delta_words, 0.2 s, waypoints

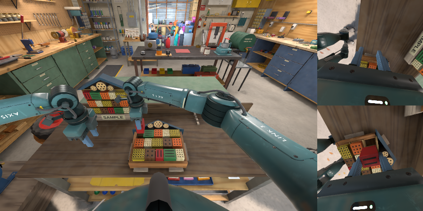R -94 423 371, 0 100 0, -1 0 100, 47. L -271 398 263, 0 100 1, 0 0 100, 39. Base. Head 0 40. Camera 589, 0 64 77, 100 0 0

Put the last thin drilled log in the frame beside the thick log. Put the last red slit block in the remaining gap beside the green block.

R left 10 down 21 away 1 tipaway 0 close 9 L right 0 B500500500
